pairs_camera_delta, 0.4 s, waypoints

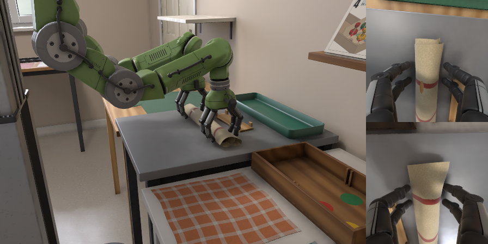R 124 36 998, 8 92 37, -93 21 -30, 65, tips 18 -41 147, 18 40 147, -18 41 147, -18 -40 147. L 43 -40 1198, 8 92 37, 93 -20 31, 65, tips 18 41 147, 18 -41 147, -18 -40 147, -18 41 147. Base. Camera 414, -2 -93 -36

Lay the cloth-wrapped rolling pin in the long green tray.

R: position x=+0 y=+0 z=+0 rotation rx=+0.0 ry=+0.0 rz=+0.1 grip=-6 thumb thumb_x=+0 thumb_y=+4 thumb_z=+0 index index_x=+0 index_y=-4 index_z=+0 middle middle_x=+0 middle_y=-4 middle_z=+0 ring ring_x=+0 ring_y=+4 ring_z=+0 | L: position x=+0 y=+0 z=+0 rotation rx=+0.0 ry=+0.0 rz=-0.1 grip=-6 thumb thumb_x=+0 thumb_y=-4 thumb_z=+0 index index_x=+0 index_y=+4 index_z=+0 middle middle_x=+0 middle_y=+4 middle_z=+0 ring ring_x=+0 ring_y=-4 ring_z=+0 | base forward=+0 left=+0 turn_left=+0.0
